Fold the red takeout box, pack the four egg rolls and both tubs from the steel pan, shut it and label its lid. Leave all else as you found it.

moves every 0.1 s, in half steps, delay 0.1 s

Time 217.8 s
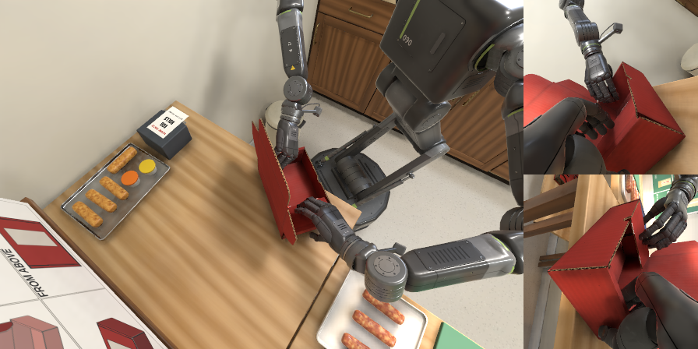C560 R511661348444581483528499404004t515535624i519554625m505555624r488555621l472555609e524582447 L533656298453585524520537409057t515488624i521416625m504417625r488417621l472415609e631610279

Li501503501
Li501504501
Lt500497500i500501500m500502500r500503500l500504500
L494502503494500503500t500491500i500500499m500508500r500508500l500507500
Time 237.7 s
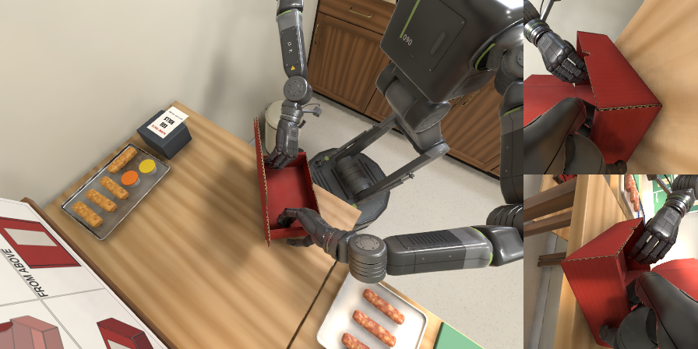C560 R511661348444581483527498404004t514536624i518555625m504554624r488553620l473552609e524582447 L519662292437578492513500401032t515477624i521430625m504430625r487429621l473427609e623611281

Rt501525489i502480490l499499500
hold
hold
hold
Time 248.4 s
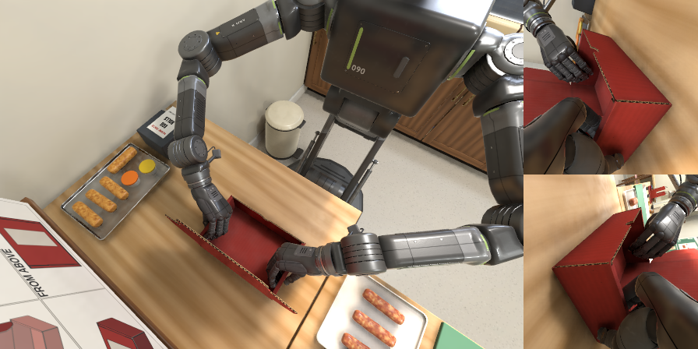C560 R468661296471581449586499449008t515532625i520555625m504555624r488554620l473556608e459609407 L513662266469583454583499444007t514468625i517446625m503445626r487445622l471446609e624611280

Rt500496500i500507500m500506501r500508500l500507500 Lt500504499i499494500m500493500r500493500l500495500
Rt500491499i500512500m500512501r500509500l499512501 Lt501509499i501489500m500488500r501492500l500489500
Rt500492500i501513501m500512501r500510501l499512501 Lt501509500i502487501m501488500r500488500l500488500
Rt500495500r500510501 Lt501505500i503490501m501491500
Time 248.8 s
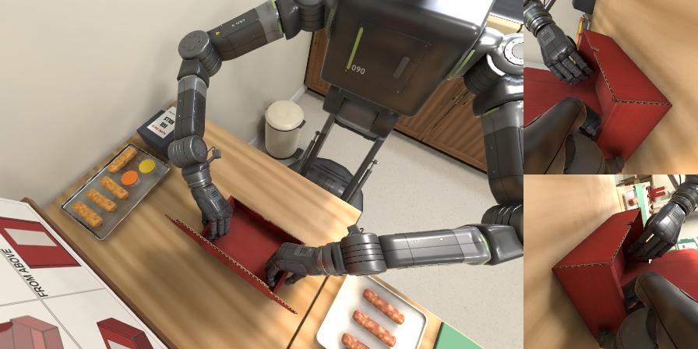C560 R468661296471581449586498449019t515528624i520561625m504561625r488561620l473564609e459609407 L513662266469583454583499444018t514472624i516440625m503438625r487439622l471440610e624611280

Rl500504500 Li503495500r500493500l501492500
hold
Rm500501500 L502498502
hold
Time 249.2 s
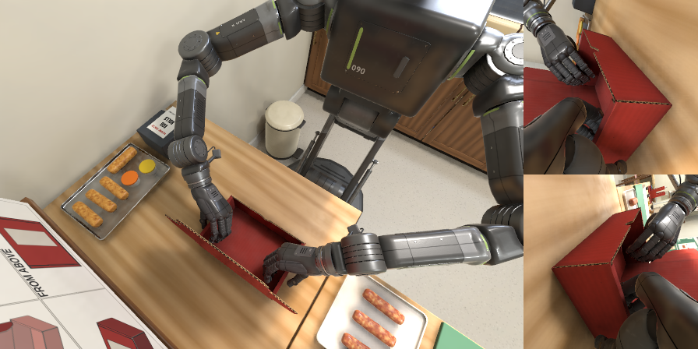C560 R467661296471581449586498448032t515523624i521570626m504570625r488570621l472572609e459609407 L513662266469583454583499444032t515477624i520430625m504430625r487429622l472428610e624611280

R503496504500502500500 L502496502
R506484511504508497500 L507482505502498500500
R509466519509514494500 L510462508506498497500
R512448522516514489500 L512444512511498494500
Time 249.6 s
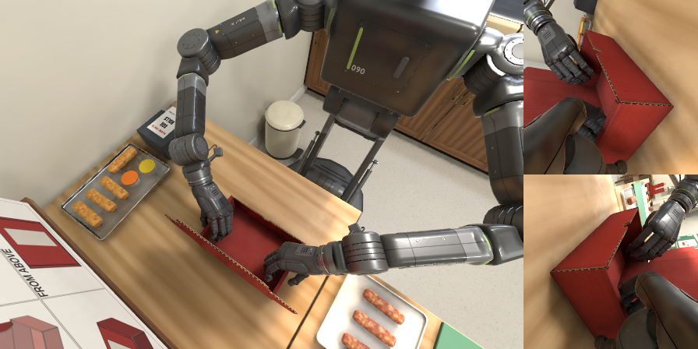C560 R468659297470582452584498445033t515523624i521570626m504570625r488571621l472572609e459609408 L514660266470584454583499444032t515477624i520430625m504429625r488429622l472427610e624611280

R512436522522510486500 L513434514518498489500
R511428518526506483500 L513428514524500484500
R507426515525506481500e495456483 L512428512526498483500
R495446515515528481500e493462505 L519446507521492490500
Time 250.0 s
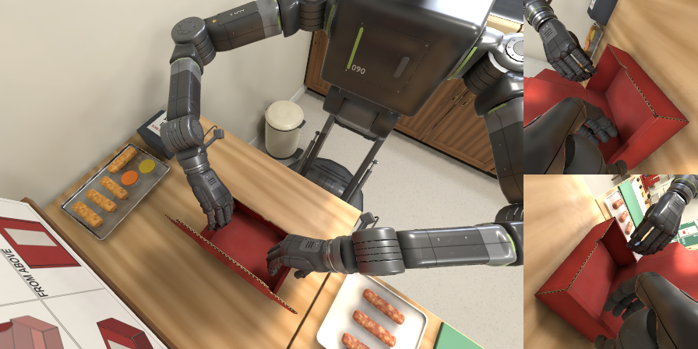C560 R470646302476592467579499439033t515523624i521570626m504570625r488571621l472572609e457601408 L517647269478591466583500445032t515477624i520430625m504429625r488429622l472427610e624604278

R481474518504552485500 L526470498514484498500
R475490521498566486500 L530482495511478502500
R475490521496568487500 L530484495509478503500
R475490519496568487500 L529486493509478503500
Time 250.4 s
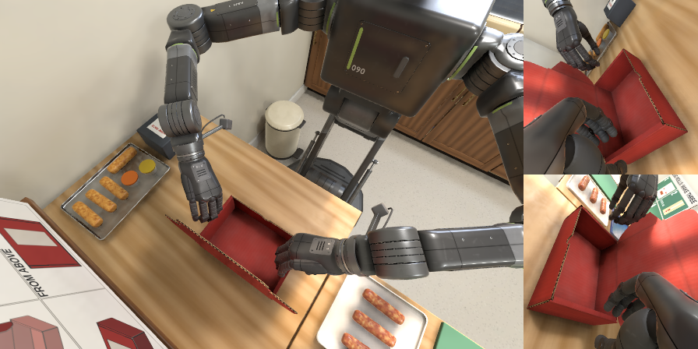C560 R466641306477595479551493414033t515523624i521570626m504570625r488571621l472573609e455595412 L522640269483595474590504456032t515477624i520430625m504429625r488429622l472427610e627600277

R472490517496568487500 L529486491509478503500e530488499
R473492519496570487500 L529486491509478505500
R473490519496568489500 L529486491507478505500
R473490521496568489500 L529486493507478503500
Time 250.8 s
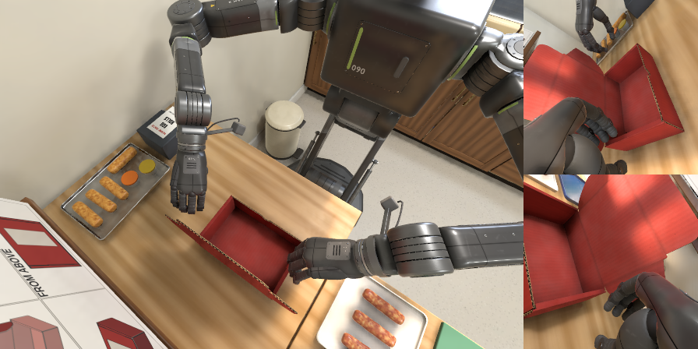C560 R460640310478597487503488401033t515523624i521570626m504570625r488571621l472573609e455594417 L528638267485596477595508471032t515477624i520430625m504429625r488429622l472427610e634599277

R473490519496568487500 L529486493509478503500
R469490522496570487500 L529486491509478503500
R469490520496570489500e501498482 L529488491509478503500
R467492522498568488500 L527486493509478503500
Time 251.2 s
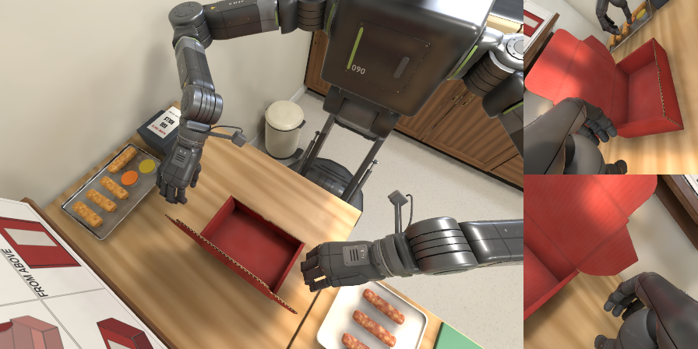C560 R453638315483598494454487412033t515523624i521570626m504570625r488571621l472573609e455596417 L534635266486597480599511488032t515477624i520430625m504429625r488429622l472427610e641598278

R463490523498568488500 L529486493509478503500
R460492525496568489500 L527486493509480505500
R458494526496568489500 L527486491509480505500
R448496527496570490500 L527486493509478503500
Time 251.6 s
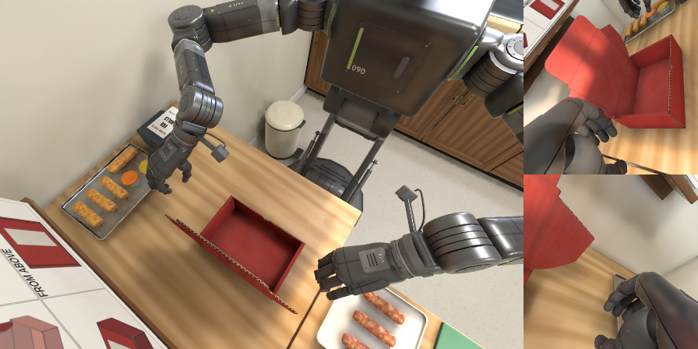C560 R444637320491600498413491451033t515523624i521570626m504570625r488571621l472573609e455596412 L540633264486598485599515506032t515477624i520430625m504429625r488429622l472427610e648597279

R438496529499568492500e503494473 L528484495509478503500
R419498536499564496500e503494479 L529484493507478503500
R404500541498560500500e502496487 L531484493507478503500
R392506543498554502500e502498489 L529486493509478503500
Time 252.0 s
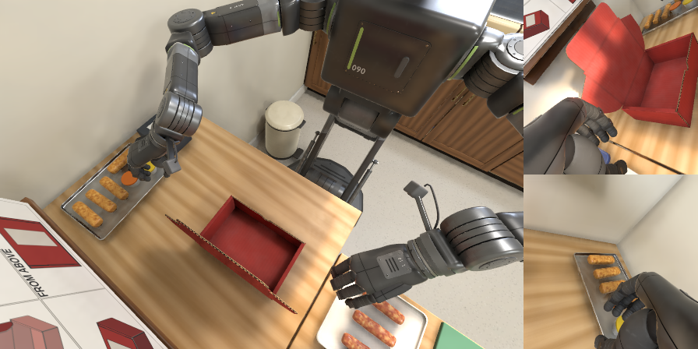C560 R430637326494600500401494491033t515523624i521570626m504570625r488571621l472573609e456596408 L545630262486598488597516521032t515477624i520430625m504429625r488429622l472427610e652596281

R382506543499548504500 L527484493509478503500
R380508543501544506500 L527486493509478503500
R389508539501540506500 L527486493509480503500
R429504526501526506500 L518490497504488501500
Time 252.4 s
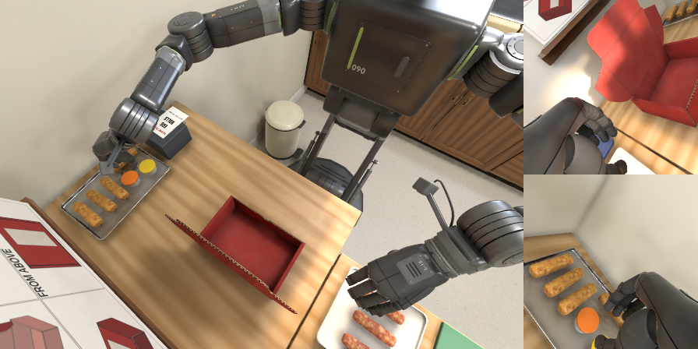C560 R406639335493600502404492526033t515523624i521570626m504570625r488571621l472573609e457596405 L551628261486599492591516537032t515477624i520430625m504429625r488429622l472427610e657595282

R475498510 L508494501502496502500
Li501500500
L502498502500500500500
hold
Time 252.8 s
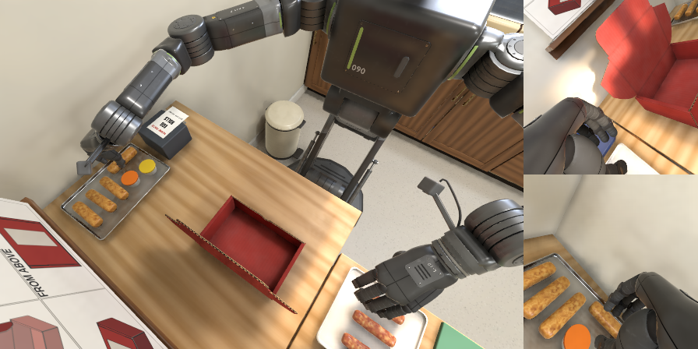C560 R399639337491600503406490533033t515523624i521570626m504570625r488571621l472573609e457596402 L553627261485599494590516541032t515477624i521430625m504429625r488429622l472427610e659594283

hold
L502500500
R502498500
hold
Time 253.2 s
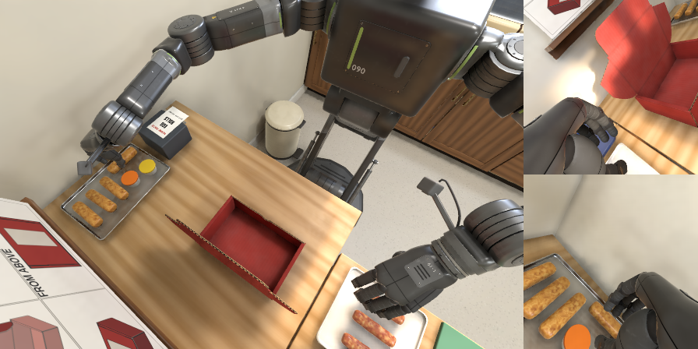C560 R399639337491600503406490533033t515523624i521570626m504570625r488571621l472573609e457596402 L553627260486599494590516541032t515477624i521430625m504429625r488429622l472427610e659594283

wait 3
R501496506500502500500 L498498502 B500500501
R500496510 L494498503 B500500503
R496498515500502500500 L492498503500502500500 B500500505
R495498519500502500500 L491498506500504500500 B500500506
